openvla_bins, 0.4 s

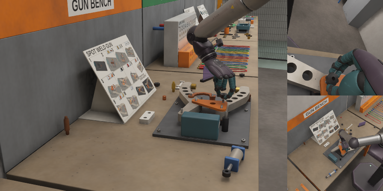R 293 -4 1204, 5 94 34, 66 22 -72, 20, tips 15 28 124, 24 64 126, 7 62 125, -10 43 56, -22 41 51. Base. Camera 487, -1 -95 -32

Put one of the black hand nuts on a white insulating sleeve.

128 135 131 128 128 128 13 128 128 128 128 128 128 128 128 128 128 128 128 128 128 128 128 128 128
